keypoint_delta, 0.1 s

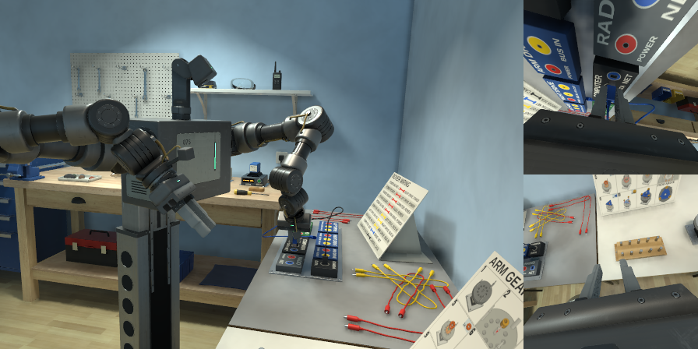R -106 234 727, 70 71 -9, -12 0 -99, 32. L 133 439 1264, 11 82 56, -98 0 20, 15. Base. Camera 513, 1 16 99, 100 -3 0

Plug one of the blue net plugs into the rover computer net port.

R500500500 L500500500514500497485500503
